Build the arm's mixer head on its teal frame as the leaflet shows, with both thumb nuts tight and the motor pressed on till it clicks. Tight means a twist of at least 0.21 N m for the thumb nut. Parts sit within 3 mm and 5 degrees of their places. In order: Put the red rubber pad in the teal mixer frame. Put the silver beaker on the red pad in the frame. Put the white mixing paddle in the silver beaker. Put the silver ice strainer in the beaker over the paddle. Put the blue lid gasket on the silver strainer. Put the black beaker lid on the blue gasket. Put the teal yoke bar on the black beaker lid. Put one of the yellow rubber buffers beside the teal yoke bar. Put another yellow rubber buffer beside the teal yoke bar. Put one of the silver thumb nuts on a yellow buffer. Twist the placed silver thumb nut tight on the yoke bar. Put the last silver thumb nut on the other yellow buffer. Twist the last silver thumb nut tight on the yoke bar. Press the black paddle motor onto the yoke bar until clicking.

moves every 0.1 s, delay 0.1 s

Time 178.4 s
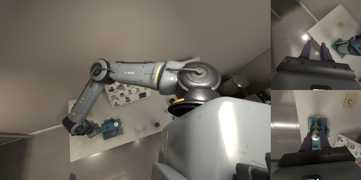C563 R429702268500600500458500591029e465592317 L411678205451581533556500583034e454588111

R499500500500551500500
R499500500500551501500
R499500500500551501500
R499500500500551500500
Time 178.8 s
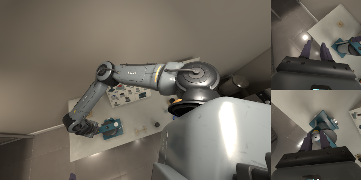C563 R429702268500600500535500594029e469599319 L411678205451581533556500583034e454588111

R499500500500551500500
R499500500500551500500e505510500
R499500500500551500500
R499500500500551500500
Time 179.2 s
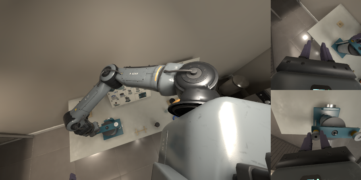C563 R429702268500600500591500541029e472605319 L411678205451581533556500583034e454588111

R499500500500551500500
R499500500500550500500e504507499
R499500500500550500500e501502499
R499500500500551500500e500501499
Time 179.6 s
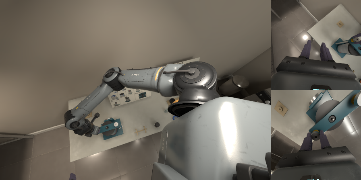C563 R429702268500600500594500465029e474609319 L411678205451581533556500583034e454588111

R499500500500551500500e500501499
R499500500500551500500e499499499
R499500500500551500500e500501499
R499500500500551500500e499500499
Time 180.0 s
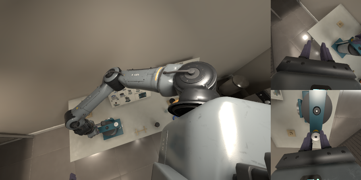C563 R429703268500600500542500409029e475610319 L411678205451581533556500583034e454588111

R499500500500551500500
R499500500500539500500e502504499
R499500500500518500500
hold
